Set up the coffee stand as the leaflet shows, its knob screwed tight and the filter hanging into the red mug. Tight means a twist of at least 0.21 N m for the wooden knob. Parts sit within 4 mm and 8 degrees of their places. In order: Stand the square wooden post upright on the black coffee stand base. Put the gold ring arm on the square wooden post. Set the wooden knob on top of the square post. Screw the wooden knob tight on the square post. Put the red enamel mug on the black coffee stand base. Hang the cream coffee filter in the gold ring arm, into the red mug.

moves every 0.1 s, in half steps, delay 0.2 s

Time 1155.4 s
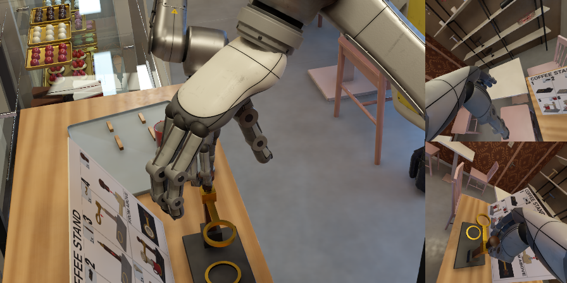C536 R483680471500600500473500404023t515531634i526570635m507569635r489544564e485583568 L491603375500600500583500556104t509510633i525388635m507387635r489387631e575600347

hold
Rt500500499i500501500m500501500
Rt500499500i500502500m500501500
Rt499496500i500505500m500505500
Rt499495500i500503500
Rt500497500r500500501
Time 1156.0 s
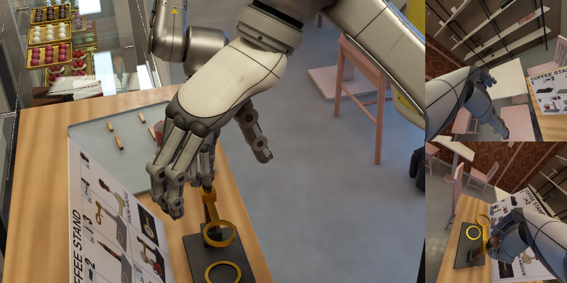C536 R483680471500600500473500404027t515528634i526572635m506571636r489544566e485583568 L491603374500600500583500556104t509510633i525388635m507387635r489387631e575600347

Ri500501501m500502500r500500503
Rr500500504
Ri500502500
Ri500501500r500500502
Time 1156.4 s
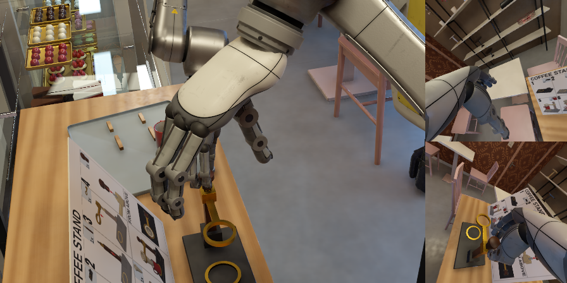C536 R483680471500600500473500404035t514524634i526575635m507576636r489544568e485583568 L491603374500600500583500556104t509510633i525388635m507387635r489387631e575600347

hold
Rt501504500i500496500m500496500
Rt501505500i500495500m500494500r500500501
Rt501505500i500495500
Rt501504500i500495500m500496500
